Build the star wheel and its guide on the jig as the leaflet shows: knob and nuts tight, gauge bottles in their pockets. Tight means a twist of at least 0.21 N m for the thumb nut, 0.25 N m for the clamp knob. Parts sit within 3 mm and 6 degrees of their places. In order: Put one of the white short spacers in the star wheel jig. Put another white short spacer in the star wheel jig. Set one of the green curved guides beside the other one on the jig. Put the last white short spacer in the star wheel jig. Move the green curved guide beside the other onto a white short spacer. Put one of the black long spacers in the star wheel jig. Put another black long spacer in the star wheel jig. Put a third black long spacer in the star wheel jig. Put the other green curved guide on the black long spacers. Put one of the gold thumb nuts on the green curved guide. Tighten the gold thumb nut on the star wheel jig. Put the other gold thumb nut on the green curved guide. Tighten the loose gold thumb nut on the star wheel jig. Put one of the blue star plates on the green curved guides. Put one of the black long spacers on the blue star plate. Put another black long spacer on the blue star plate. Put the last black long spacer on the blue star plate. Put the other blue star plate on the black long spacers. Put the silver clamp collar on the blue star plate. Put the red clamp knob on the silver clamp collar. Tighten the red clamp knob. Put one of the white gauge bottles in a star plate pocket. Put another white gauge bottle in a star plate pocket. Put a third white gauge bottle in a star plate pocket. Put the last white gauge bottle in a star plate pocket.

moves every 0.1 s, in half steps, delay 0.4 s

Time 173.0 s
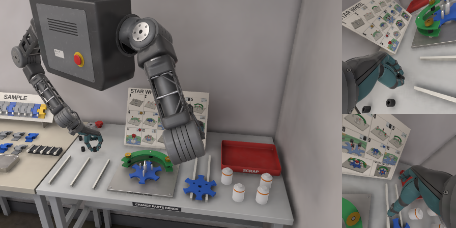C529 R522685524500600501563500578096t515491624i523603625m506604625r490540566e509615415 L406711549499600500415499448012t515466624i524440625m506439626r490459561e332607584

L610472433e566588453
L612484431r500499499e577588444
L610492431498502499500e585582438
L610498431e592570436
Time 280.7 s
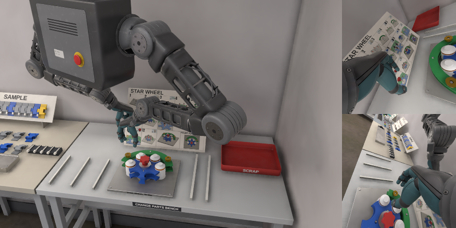C529 R455677509498600500421498562051t515514624i524580625m506580625r490540566e538610433 L447685556500600500416500446034t515487625i515419626m506456574r490460566e346619584

done
